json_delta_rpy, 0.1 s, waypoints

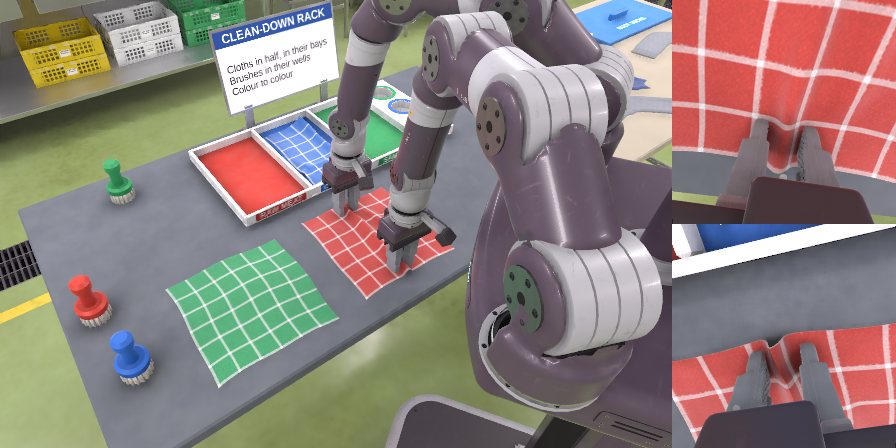R 437 -242 14, 0 0 -100, -57 -82 0, 27. L 279 -131 13, 0 0 -100, -57 -82 0, 26. Base. Camera 164 530 758, 26 -67 -70, -93 -36 1

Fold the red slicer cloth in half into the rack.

{"right": {"position": {"x": 0.3, "y": 0.3, "z": -1.2}, "rotation": {"roll": 0.0, "pitch": 0.1, "yaw": 0.1}, "grip": 0.26}, "left": {"position": {"x": 0.0, "y": 0.5, "z": -1.3}, "rotation": {"roll": 0.0, "pitch": -0.1, "yaw": 0.2}, "grip": 0.24}, "base": {"forward": -0.2, "left": 0.1, "turn_left": 0.0}}
